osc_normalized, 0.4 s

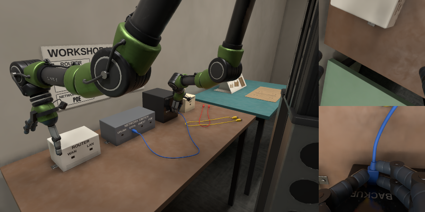R 431 -514 59, 14 -8 -99, 13 99 -7, 7, tips 0 -12 144, 12 13 146, -12 12 146. L 639 222 176, 34 0 -94, -94 0 -34, 126, tips 0 75 145, 12 -74 147, -12 -74 147. Base. Camera 27 560 514, 42 -84 -35, -90 -44 0

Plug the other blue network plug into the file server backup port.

[0.004, 0.001, 0.006, 0.000, 0.000, 0.000, 1.00, 0.000, 0.000, 0.000, 0.000, 0.000, 0.000, 0.000, 0.000, 0.000, 0.000, 0.000, 0.000, 0.000, 0.000, 0.000, -1.00, 0.000, 0.000, 0.000, 0.000, 0.000, 0.000, 0.000, 0.000, 0.000, 0.000, 0.000, 0.000]
